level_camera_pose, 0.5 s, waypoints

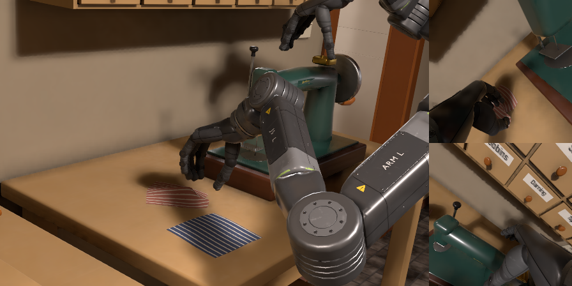R 219 173 1319, 0 100 0, -78 0 63, 96, tips 15 -12 123, 21 106 124, 4 106 125, -13 107 122, -28 104 102. L 29 397 1070, -13 99 2, 77 12 -63, 31, tips 15 -24 125, 21 -70 126, 4 -70 126, -13 -71 122, -27 -73 110. Camera 445, 3 29 96, 100 -10 0
R555543580500600500422500563096t500500500i500500500m500500500r500500500l500500500 L507599518487599502577512437031t500500500i500500500m500500500r500500500l500500500

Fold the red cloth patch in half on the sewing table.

L506599518492600501548505413031i500501500
